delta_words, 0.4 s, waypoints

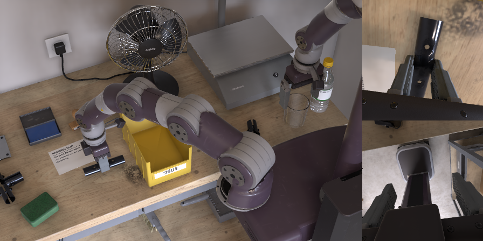R 321 1201 1193, 0 100 0, 91 0 41, 94. L -268 1436 1147, 6 100 2, 42 -1 -91, 31. Camera 1469, -1 73 68, 100 2 0

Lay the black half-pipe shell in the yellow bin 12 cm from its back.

R right 1 L right 6 up 106 away 1 ccw 4 close 8
